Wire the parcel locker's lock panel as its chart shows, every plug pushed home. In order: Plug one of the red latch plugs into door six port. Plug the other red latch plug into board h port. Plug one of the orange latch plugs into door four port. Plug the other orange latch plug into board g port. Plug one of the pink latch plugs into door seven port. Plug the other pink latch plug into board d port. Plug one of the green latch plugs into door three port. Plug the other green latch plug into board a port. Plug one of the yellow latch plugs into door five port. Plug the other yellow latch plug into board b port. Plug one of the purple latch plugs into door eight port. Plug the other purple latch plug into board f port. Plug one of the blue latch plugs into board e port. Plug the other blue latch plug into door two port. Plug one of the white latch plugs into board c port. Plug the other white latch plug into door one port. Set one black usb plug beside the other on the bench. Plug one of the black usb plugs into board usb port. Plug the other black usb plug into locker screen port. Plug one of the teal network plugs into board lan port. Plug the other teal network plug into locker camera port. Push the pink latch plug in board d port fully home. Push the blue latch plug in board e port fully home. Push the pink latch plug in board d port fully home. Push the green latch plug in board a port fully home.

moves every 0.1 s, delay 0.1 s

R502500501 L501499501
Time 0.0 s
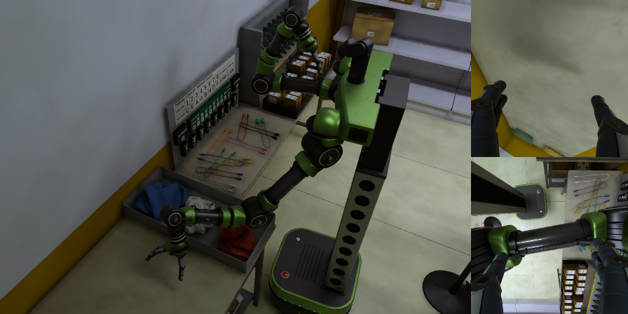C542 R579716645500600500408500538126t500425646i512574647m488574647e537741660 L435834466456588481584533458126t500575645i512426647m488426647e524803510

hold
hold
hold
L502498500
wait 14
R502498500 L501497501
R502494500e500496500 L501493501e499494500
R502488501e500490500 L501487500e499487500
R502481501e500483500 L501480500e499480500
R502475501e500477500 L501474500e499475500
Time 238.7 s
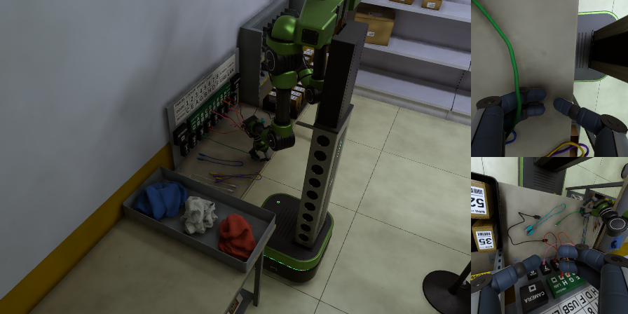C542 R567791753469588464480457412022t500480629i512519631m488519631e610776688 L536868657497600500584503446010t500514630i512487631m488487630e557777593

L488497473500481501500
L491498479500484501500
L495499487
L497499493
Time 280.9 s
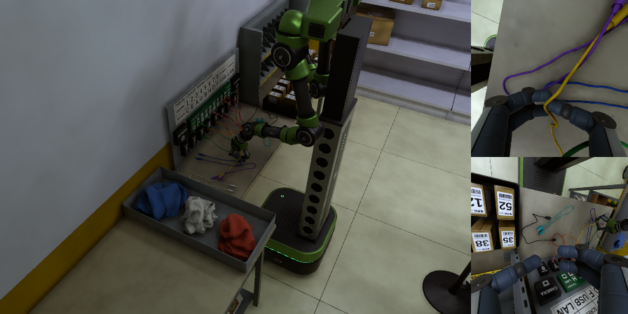C542 R575791767469588464480457412022t500480629i512519631m488519631e618776702 L512857651505600499402505519000t500504628i512495629m488496630e588769594

L525457514499503499500
L522458520499504500500
L521460525500505500500
L520463528501505500500
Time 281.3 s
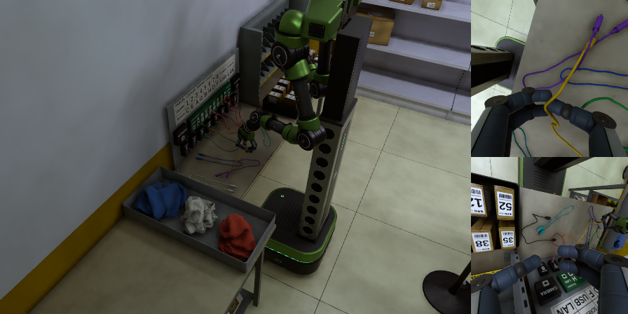C542 R575791767469588464480457412022t500480629i512519631m488519631e618776702 L520843656505600498403505522000t500504628i512495629m488496630e583767584

L518469527502505500500
L514475523502505501500
L510483516502504501500
L506490510
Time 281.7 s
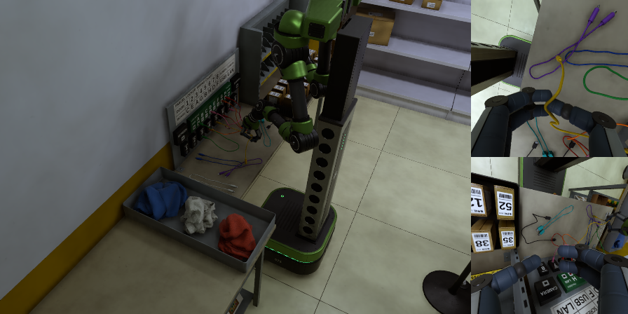C542 R575791767469588464480457412022t500480629i512519631m488519631e618776702 L526833664504600500404504527000t500504628i512495629m488496630e575767581

hold
hold
hold
hold
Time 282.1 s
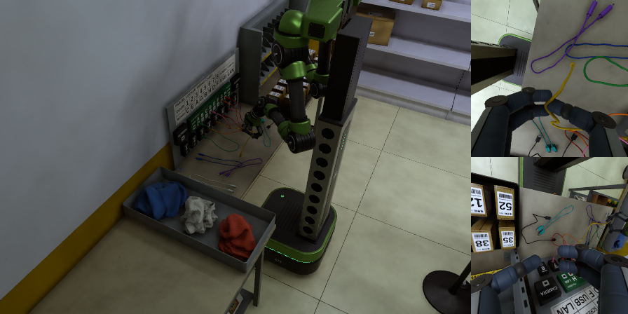C542 R575791767469588464480457412022t500480629i512519631m488519631e618776702 L527831666504600500404503529000t500504628i512495629m488496630e574767581

hold
hold
hold
L500500500
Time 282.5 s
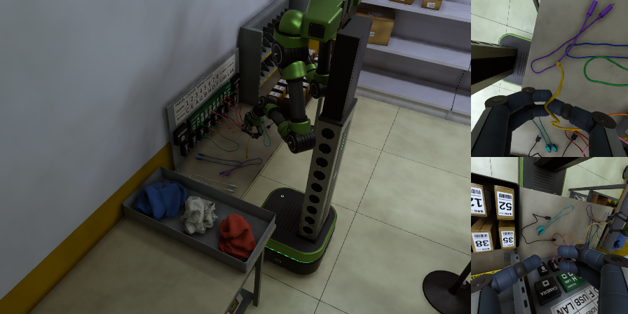C542 R575791767469588464480457412022t500480629i512519631m488519631e618776702 L527831666504600501404503529000t500504628i512495629m488496630e574767581

hold
hold
L500500500
hold
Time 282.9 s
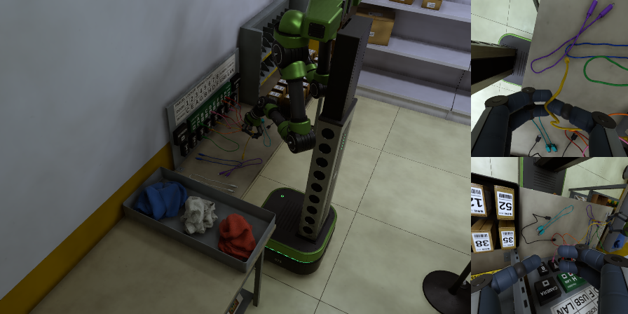C542 R575791767469588464480457412022t500480629i512519631m488519631e618776702 L527832666504600501404503529000t500504628i512495629m488496630e574767581

hold
hold
hold
L504502506501502500500
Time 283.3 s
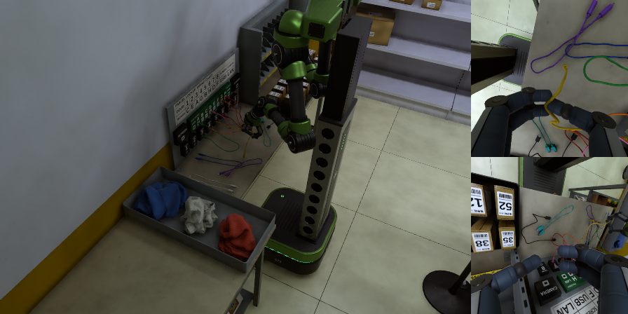C542 R575791767469588464480457412022t500480629i512519631m488519631e618776702 L526832666504600501404503529000t500504628i512495629m488496630e574768581

L508506514501504500500
L513511524502506500500
L517516532502507500500
L519522536503505500500
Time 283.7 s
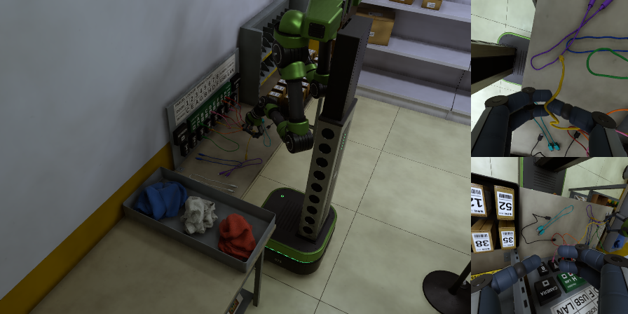C542 R575791767469588464480457412022t500480629i512519631m488519631e618776702 L529834671504600502406503533000t500504628i512495629m488496630e569769583

L519528537
L518533535502501499500
L516537534502499499500
L516539532501498499500
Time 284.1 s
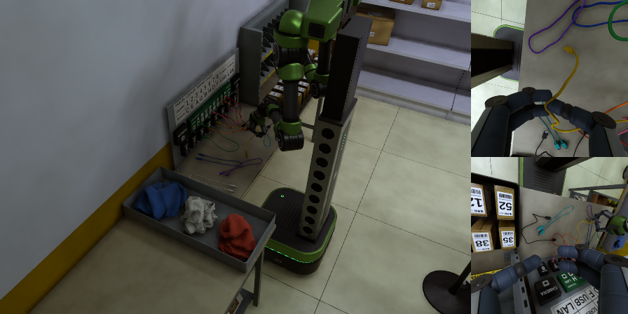C542 R575791767469588464480457412022t500480629i512519631m488519631e618776702 L535843683504600504407502536000t500503628i512495629m488496630e562773592

L515540531500497500500
L514540529499497500500
L512538526498498500500
L510532521498498500500
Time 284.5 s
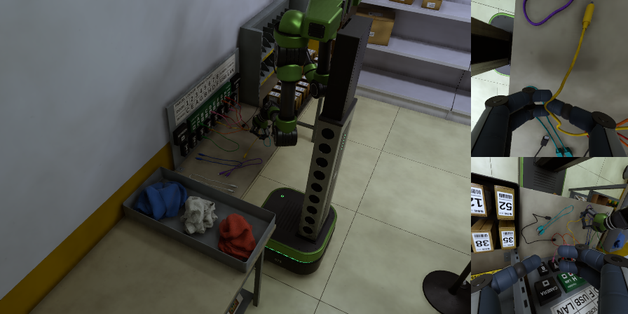C542 R575791767469588464480457412022t500480629i512519631m488519631e618776702 L540857693504600503406503533000t500503628i512495629m488496630e559777605

L507525516497499500500
L504515510
hold
hold
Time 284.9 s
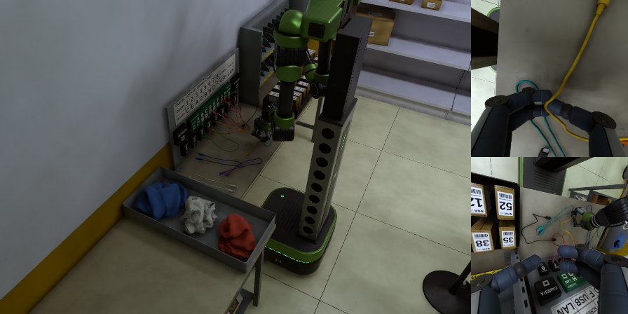C542 R575791767469588464480457412022t500480629i512519631m488519631e618776702 L542865698504600500405504532000t500503628i512495629m488496630e558778612

L501500500
L501500499
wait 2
Lt500494496i500504498m500504497
Lt500507500i500493500m500492500
Lt500520502i500480502m500484501
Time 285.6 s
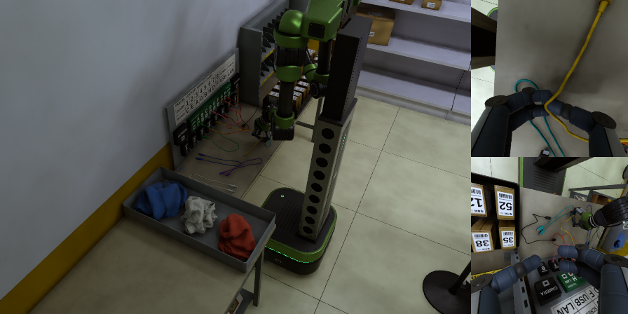C542 R575791767469588464480457412022t500480629i512519631m488519631e618776702 L542865699504600500405504532000t500504628i512495629m488496630e558778612

Lt500525502i500481501m500479501
Lt500522502i500481501m500481501
Li500489500m500486500
hold
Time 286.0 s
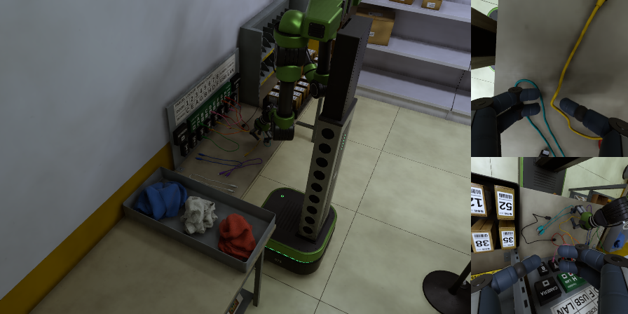C542 R575791767469588464480457412022t500480629i512519631m488519631e618776702 L542865699504600500405504532036t500528630i512475631m488476631e558778612

hold
hold
hold
L500497499
L500492499
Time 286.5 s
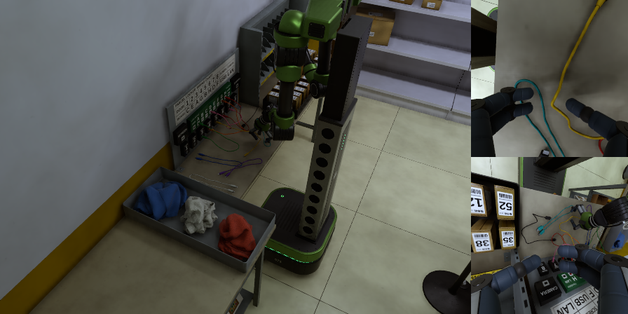C542 R575791767469588464480457412022t500480629i512519631m488519631e618776702 L542865699504600500405504532044t500531630i512470631m488470631e558778612

L500486499
L500478500
L501472500
L501467499
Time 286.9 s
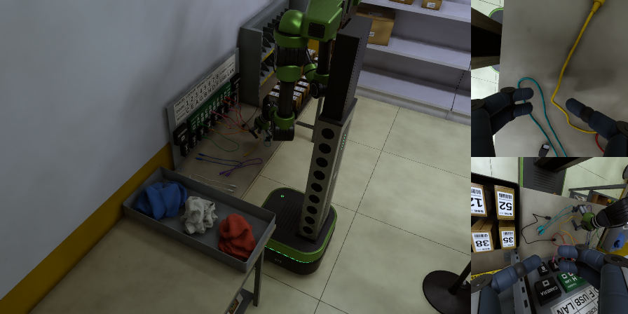C542 R575791767469588464480457412022t500480629i512519631m488519631e618776702 L542859699504600500405504532044t500531630i512470631m488470631e558777610

L501467499
L500470499
L500477500
hold
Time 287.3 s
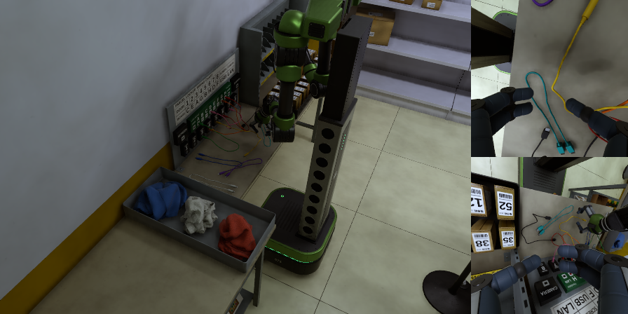C542 R575791767469588464480457412022t500480629i512519631m488519631e618776702 L542850699504600501405504532044t500531630i512470631m488470631e558777608

hold
hold
hold
L501488499t500495500i500504500m500504500
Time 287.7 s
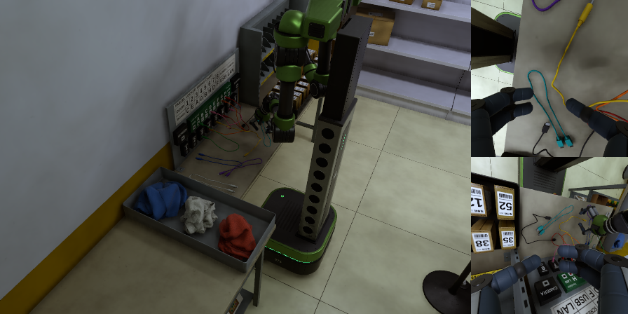C542 R575791767469588464480457412022t500480629i512519631m488519631e618776702 L542848699504600500405504532044t500531630i512470631m488470631e558777608

R500500497500499500500 L500476499t500491500i500508500m500508500
R495501489500496499500 L499461497t500496498i500503499m500503499
R488503478500492499500 L496450492501499499500t500497500i500503500m500502500
R479505464501486498500 L488444479503494497500t500495500i500505500m500505500
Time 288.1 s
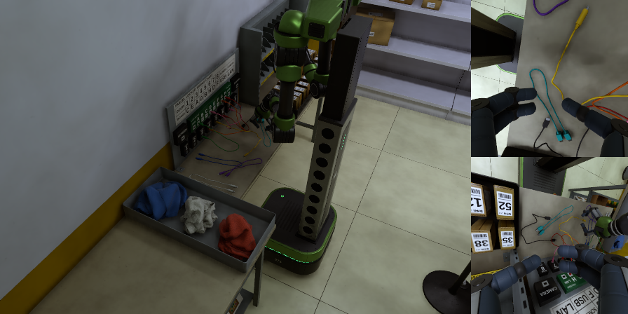C542 R573791764471588463483457411022t500480629i512519631m488519631e619776701 L541837698504600501405504532033t500525629i512475630m488475630e558777606

R472507453501480498500 L479444464504489494500t500496500i500505500m500504500
R466509442503474497500 L471450450503482492500t500496500i500505500m500505500
R462510435505470498500 L465457442501477489500t500497499i500502499m500502499
R461511430507468499500 L463463438500473487500t500493497i500504498m500504498
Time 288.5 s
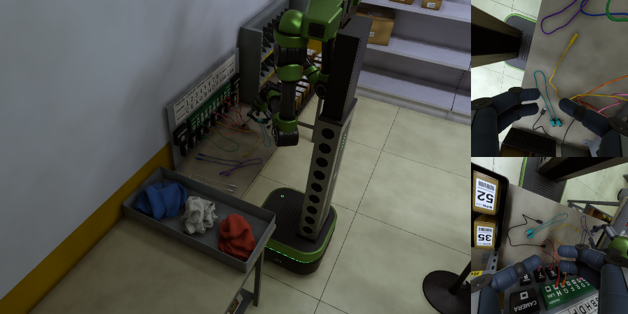C542 R565794750482590460501459409022t500480629i512519631m488519631e630774701 L535822687511599505402509519024t500521629i512480630m488479630e564774596

R460512430508468501500 L462467437500470486500t500499500i500501500m500501500
R461512430509469503500 L463469437501468485500t500501501i500500501m500501501
R461511431509471506500 L463470438503467486500
R462511432508474508500 L463472439505467487500t500502501
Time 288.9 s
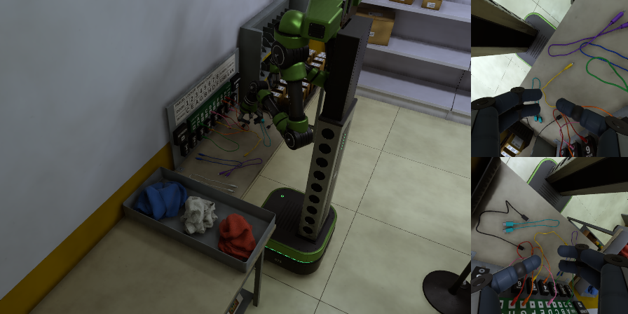C542 R552798727496594465533469411022t500480629i512519631m488519631e637774713 L522811667524596513404526487021t500519629i512481630m488481630e579772597

R462511432508477509500 L462473440506467489500
R462511431507479510500 L462473440507468492500
R460512428506481511500 L465473439508469495500
R460514427506483511500 L468473441508472498500
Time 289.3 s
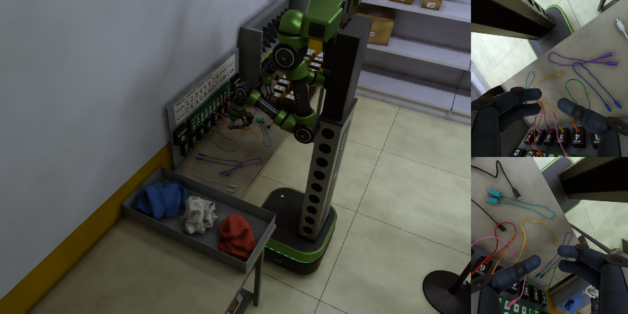C542 R539802706495596474558482421022t500480629i512519631m488519631e629776723 L510801648528591530419539456022t500520629i512481631m488481630e585774614

R460517426505486510500 L471475444507475500500
R462525429506488507500 L475477451505480502500
R465537436507491503500 L480482460503485503500
R471551449508493499500 L486487471501490502500
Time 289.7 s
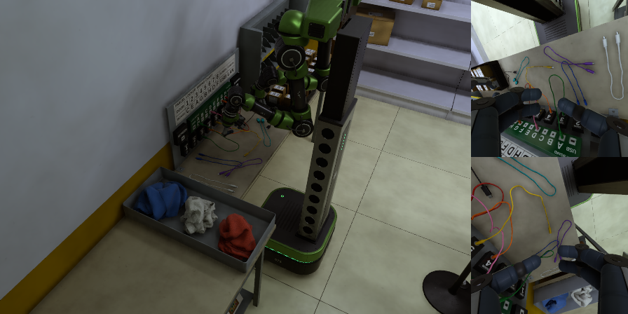C542 R525810680490598481572494431022t500480629i512519631m488519631e615778720 L500792629517588545434544439022t500520629i512481631m488481630e578776624

R480565465508496497500 L492493484500494502500
R488575479506498496500
R495581490
R499579497
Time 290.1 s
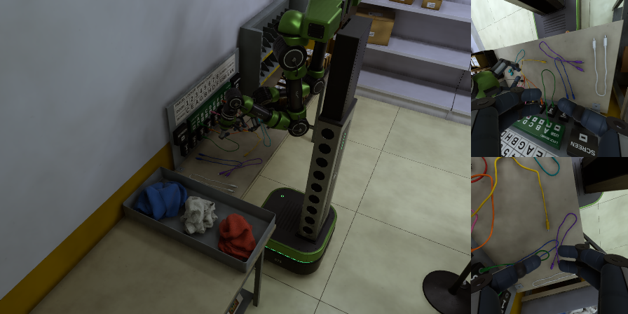C542 R519830671494599488575496434022t500480629i512519631m488519631e606778715 L497791625513588546437543436022t500520629i512481631m488481630e576776624

R500573500
R501561501 L501499500
R501549501
R501533501
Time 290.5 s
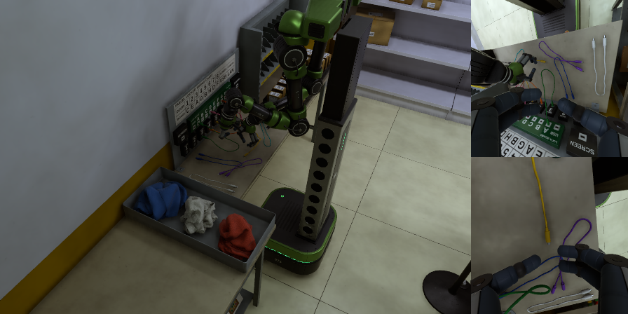C542 R519853670495599489575496434022t500480629i512519631m488519631e604778713 L497791625513588546437543435022t500520629i512481631m488481630e575776624

R501519501
hold
hold
hold
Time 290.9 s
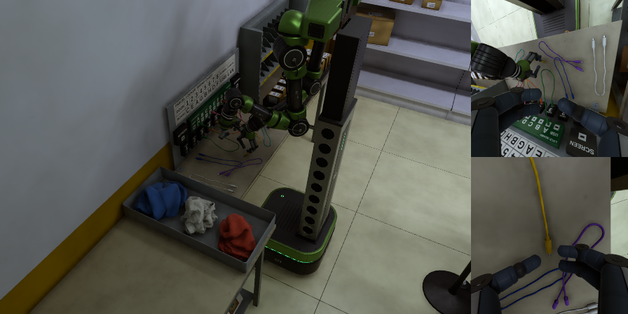C542 R519859671495599488575496434022t500480629i512519631m488519631e603777712 L497791625513588546437543435022t500520629i512481631m488481630e575776624

hold
hold
hold
L502499501
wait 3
R501499500
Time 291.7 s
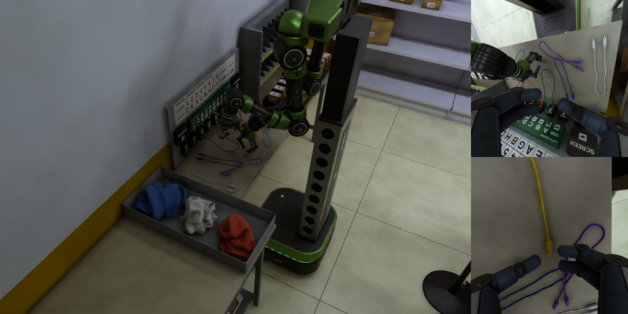C542 R519859671495599488575496434022t500480629i512519631m488519631e603777712 L498791625513588546437543435022t500520629i512481631m488481630e576776624

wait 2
R502508500
R502516500
R502522500
R501522500
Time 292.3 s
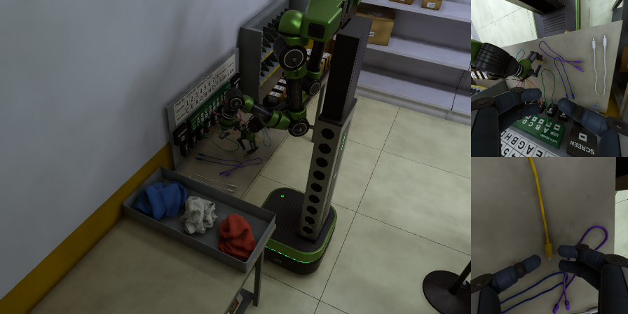C542 R519864671495599489575496433022t500480629i512519631m488519631e602777712 L498791625513588546437543435022t500520629i512481631m488481630e576776624

R501519500
R501516500
R501512500
R501508500
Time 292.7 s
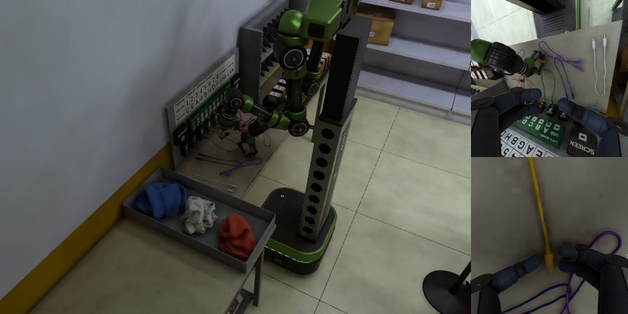C542 R519869671494599489575497434022t500481628i512519631m488519631e600777710 L498791625513588546437543435022t500520629i512481631m488481630e576776624

hold
R502505500500500500500t500503501i500495500m500495500
hold
Rm500495500
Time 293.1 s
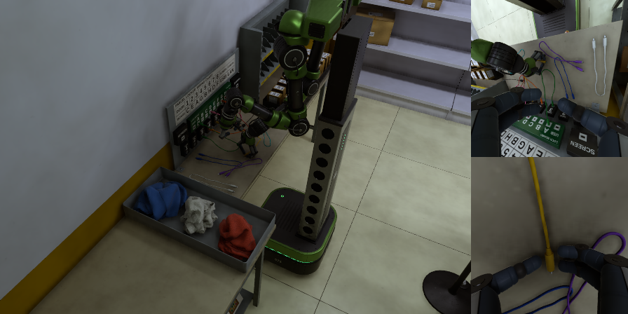C542 R519869671494599489575497433017t500483628i512516630m488516631e599777710 L498791625513588546437543435022t500520629i512481631m488481630e576776624

Rt500503502i500496501m500495500
Ri500496501m500495500
Rt500502502i500496501m500495500
Rt500503502i500496501m500495500
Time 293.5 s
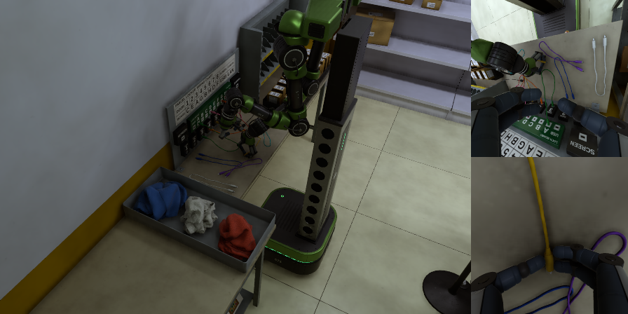C542 R519869671494599489575497434009t500486628i512512630m488511631e599777710 L498791625513588546437543435022t500520629i512481631m488481630e576776624

Rt500498502i500496501m500500499
Rt500501500i500499500m500498499
Rt500505497i500496498m500495497
Rt500510494i500494496m500492495
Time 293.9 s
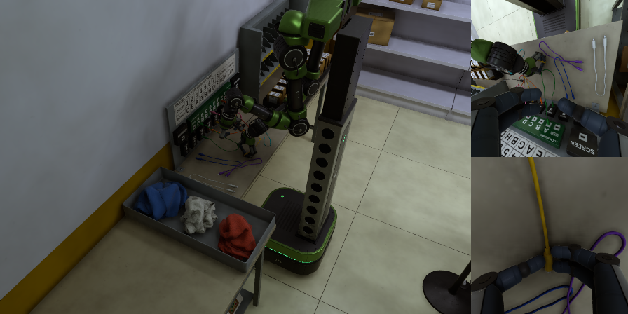C542 R519869670494599489575497434007t500486628i512510630m488510630e599777710 L498791625513588546437543435022t500520629i512481631m488481630e576776624

Ri500493496m500492495
R502502501m500492496
R501500500
R500498500
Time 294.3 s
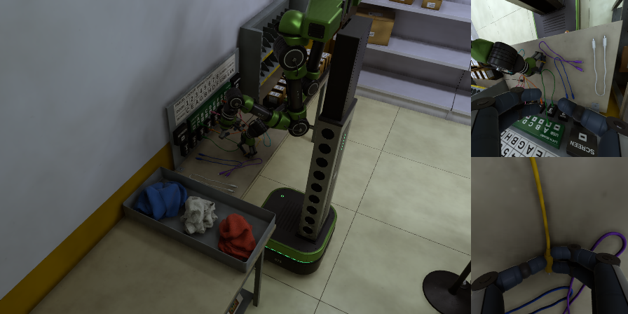C542 R519870670494599489575497434004t500488626i512510629m488509630e599777710 L498791625513588546437543435022t500520629i512481631m488481630e576776624

R500497500
R500494500
R501491500t500505498i500495498m500495497
R501491500t500504499
